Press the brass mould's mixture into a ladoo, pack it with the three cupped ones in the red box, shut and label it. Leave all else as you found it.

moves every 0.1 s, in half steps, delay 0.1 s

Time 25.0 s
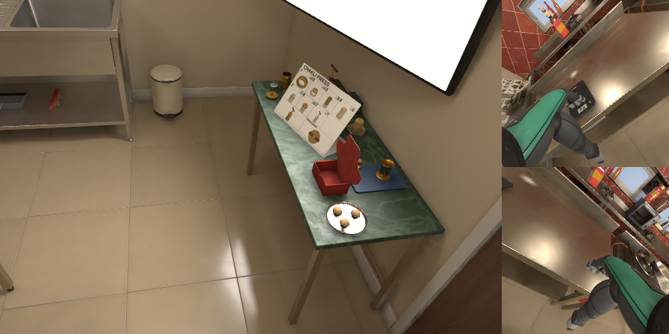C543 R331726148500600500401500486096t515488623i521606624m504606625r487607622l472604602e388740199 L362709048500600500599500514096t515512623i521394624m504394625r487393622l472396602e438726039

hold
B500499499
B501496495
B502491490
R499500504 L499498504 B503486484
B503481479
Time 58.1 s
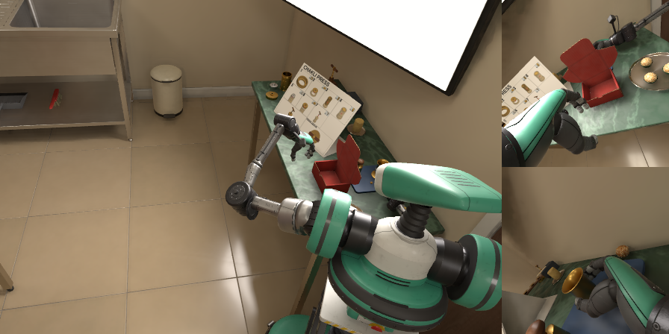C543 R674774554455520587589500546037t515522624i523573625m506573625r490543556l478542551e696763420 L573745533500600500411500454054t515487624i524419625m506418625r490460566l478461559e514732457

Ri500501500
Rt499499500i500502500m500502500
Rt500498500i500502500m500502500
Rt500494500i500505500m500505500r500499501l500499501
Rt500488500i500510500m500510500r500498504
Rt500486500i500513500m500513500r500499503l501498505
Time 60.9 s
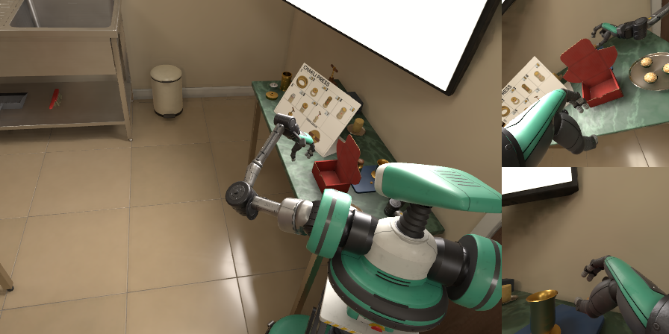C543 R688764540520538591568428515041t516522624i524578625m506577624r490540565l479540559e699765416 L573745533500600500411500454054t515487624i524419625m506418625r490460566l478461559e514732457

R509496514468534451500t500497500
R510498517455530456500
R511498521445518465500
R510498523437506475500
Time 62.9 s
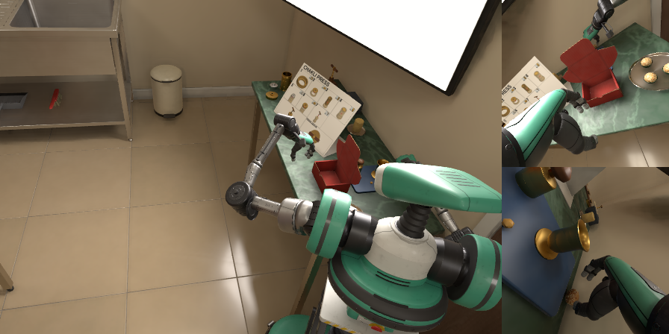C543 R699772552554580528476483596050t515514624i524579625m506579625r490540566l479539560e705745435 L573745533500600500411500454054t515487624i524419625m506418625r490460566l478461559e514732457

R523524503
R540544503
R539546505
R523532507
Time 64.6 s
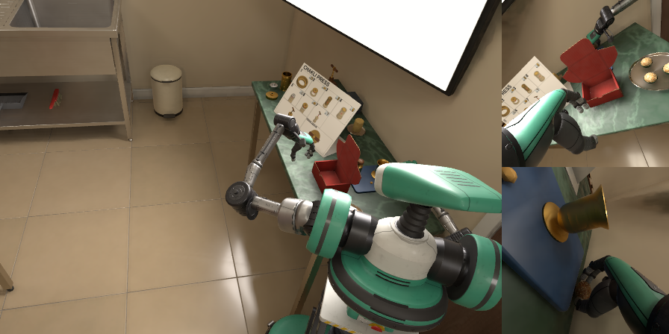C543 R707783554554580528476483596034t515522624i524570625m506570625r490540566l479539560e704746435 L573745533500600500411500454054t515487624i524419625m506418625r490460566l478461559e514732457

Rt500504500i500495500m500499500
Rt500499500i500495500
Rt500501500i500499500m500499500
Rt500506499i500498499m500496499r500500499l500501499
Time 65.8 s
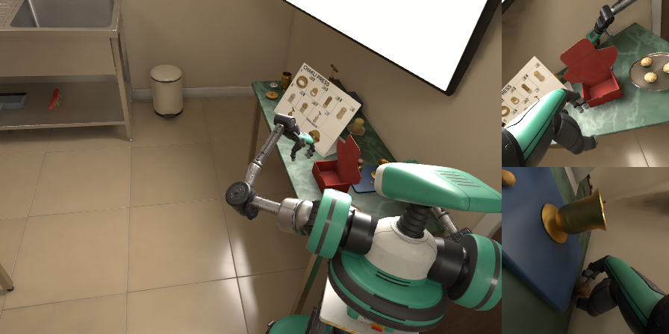C543 R707781554554580528476483596027t515524624i524564625m506567625r490540560l479539554e705746434 L573745533500600500411500454054t515487624i524419625m506418625r490460566l478461559e514732457

R490446492t500508498r500501499l500501499
R485436490499500502500e516484502
R465418495498498506500e510474513
R442406499496496509500r499501499l500501499
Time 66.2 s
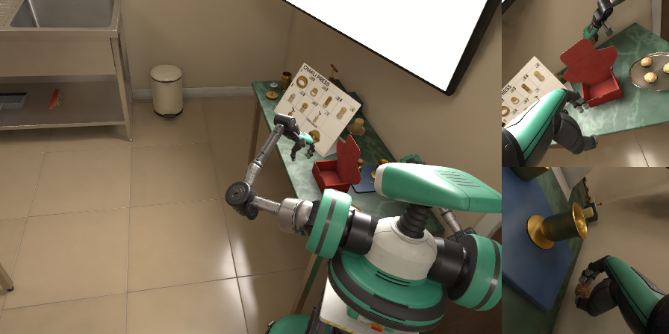C543 R704771552553580528476483595027t515524624i524564625m506567625r490541559l479540553e707744434 L573745533500600500411500454054t515487624i524419625m506418625r490460566l478461559e514732457

R426400503496494511500
R416402501496496511500
R412406500496496511500
R410412499495496513500
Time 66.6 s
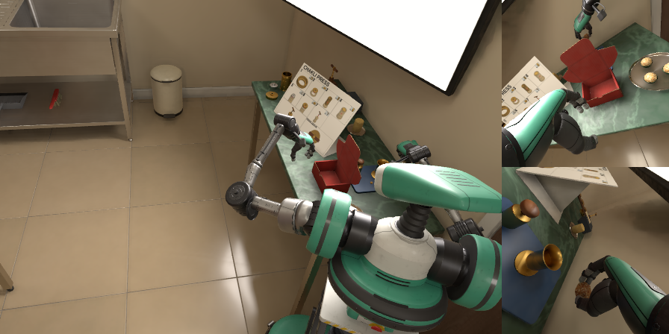C543 R688749552545585527474483595027t515524624i524564625m506567625r490542558l478541552e702735442 L573745533500600500411500454054t515487624i524419625m506418625r490460566l478461559e514732457

R406418497495496513500
R402422493496496511500
R397426489498494510500e457450528
R393430488498494510500e471434525
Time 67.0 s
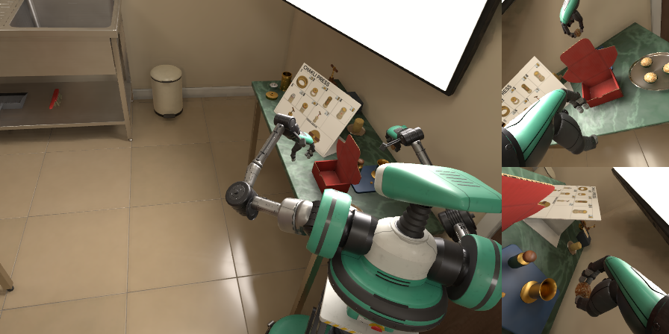C543 R667732551537589526472484595027t515524624i524564625m506567625r490542558l478541552e693726449 L573745533500600500411500454054t515487624i524419625m506418625r490460566l478461559e514732457

R389436486498494510500e480420524
R386448485498494510500e477416521
R383456486501492509500e473418515 L500498500
R381468485502490507500e467422508
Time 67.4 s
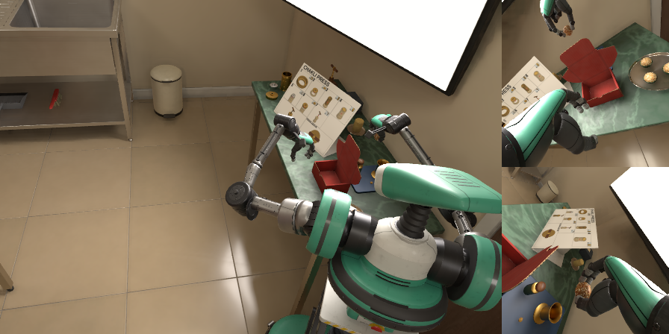C543 R644720548530592526469483594027t515524624i524564625m506567625r490542558l478541552e687709453 L573745533500600500411500454054t515487624i524419625m506418625r490460566l478461559e514732457

R380494483504488506500e464436505
R382520483507486503500e465450501
R403560485509484499500e478468500
R429594489510482497500e491494501
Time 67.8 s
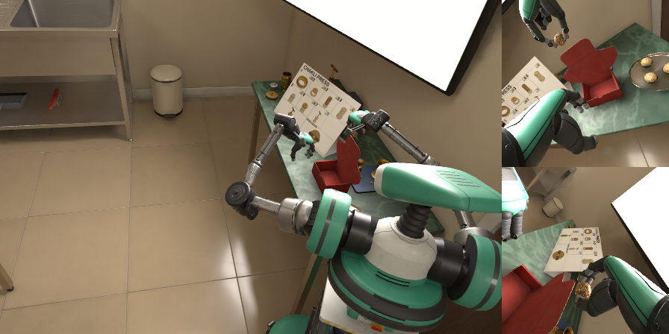C543 R619721545526591532461479590026t515524624i524564625m506567625r490542558l478541552e680698454 L573745532500600500411500454054t515487624i524419625m506418625r490460566l478461559e514732457

R462614498510482497500e504528500
R487620501508484497500e514558501
R507612503507488498500e520566499
R515600506504490500500e520558497
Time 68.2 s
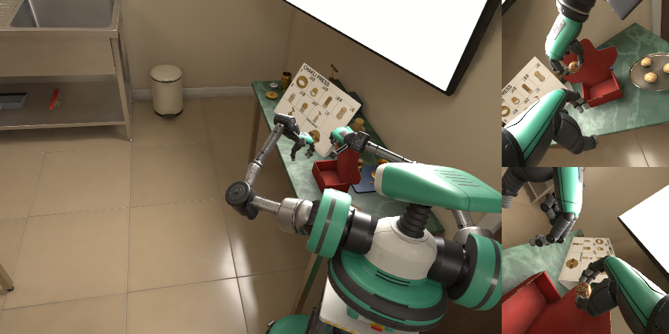C543 R612741545524588540452475584026t515524624i524564625m506567625r490542558l478541552e681703454 L573745533500600500411500454054t515487624i524419625m506418625r490460566l478461559e514732457

R516580508504490501500e517548494
R514574503502492501500e514558493
R508540501e507540494
R504514501
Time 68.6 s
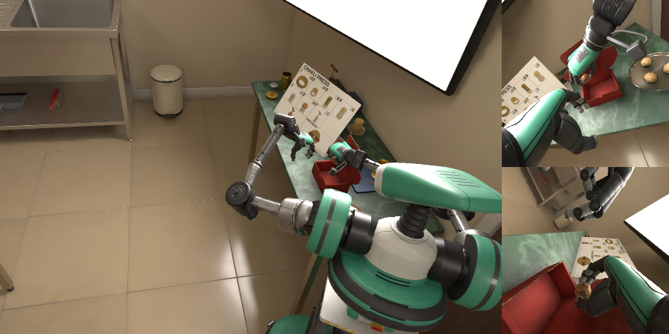C543 R615761546521587544446473580026t515524624i524564625m506567625r490542558l478541552e684717453 L573745533500600500411500454054t515487624i524419625m506418625r490460566l478461559e514732457

R500500500t501508499r500501499
hold
R501504498
R501530498500498500500
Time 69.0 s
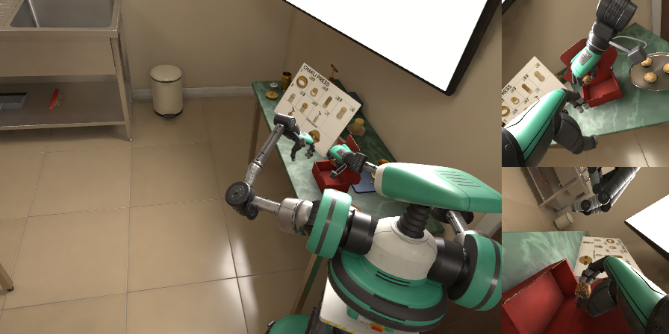C543 R615761546521587544446473580026t515524624i524564625m506567625r490542557l478541552e684717453 L573745532500600500411500454054t515487624i524419625m506418625r490460566l478461559e514732457

R499558497
R499574497500498500500e491552490
R501572498e490554487
R503562499
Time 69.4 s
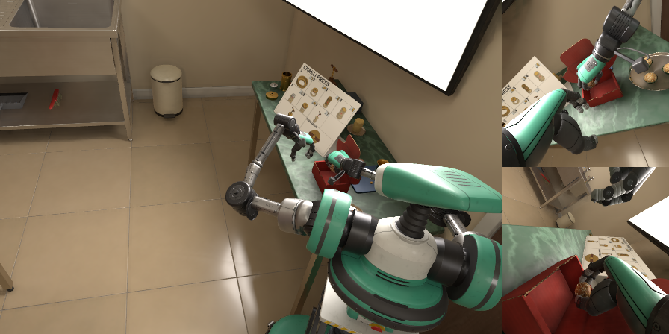C543 R615773546521587544445473579026t515525625i524564625m506567625r490542557l478541552e683726451 L573745533500600500411500454054t515487624i524419625m506418625r490460566l478461559e514732457

R501542498t501506499i499498500m500497499
R501522498t500502500i500499500m500499500
Rt500499500i500501500m500501500
Rt500499500m500501500
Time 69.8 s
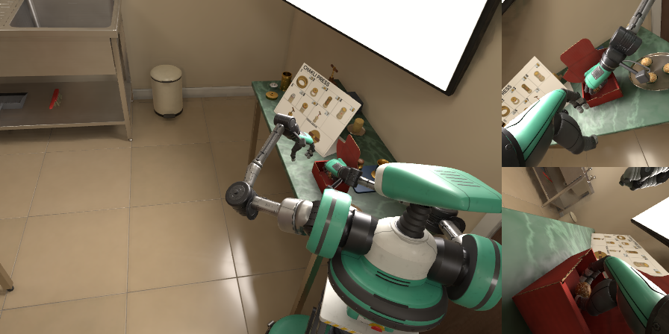C543 R615781546521587544445473579027t516524625i524564626m507568626r490542557l478541552e681730450 L573745532500600500411500454054t515487624i524419625m506418625r490460566l478461559e514732457

Rt500498500i500502500m500502500
Rt500498500i500503500m500503500
Rt500495500i500507500m500506500r500499501l500500501
Rt500494500i500510500m500507500r500498503
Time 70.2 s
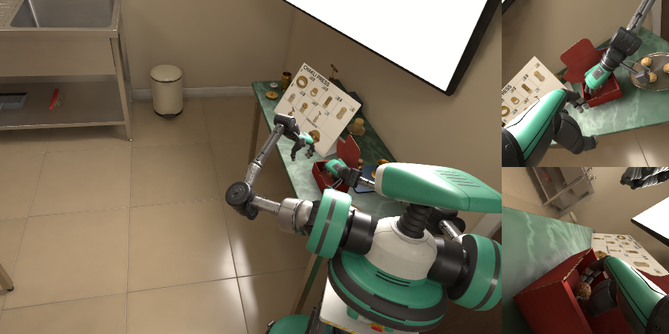C543 R615781546521587544445473579031t515522625i524566625m507570626r490542557l478541552e681729450 L573745533500600500411500454054t515487624i524419625m506418625r490460566l478461559e514732457

Rt500496500r500497504l501497503
Rr500499506l501498505
hold
Rr500501503
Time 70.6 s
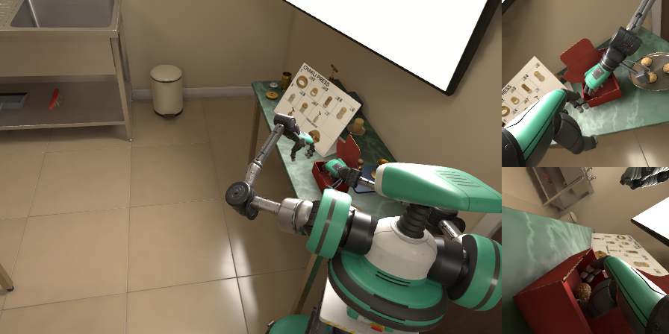C543 R615781546521587544445473579045t515517625i524576625m507577626r490540563l479539557e681729450 L573745533500600500411500454054t515487624i524419625m506418625r490460566l478461559e514732457

R500494500r500500502l500500502
R500464500r500500502
R500432500
R501414498
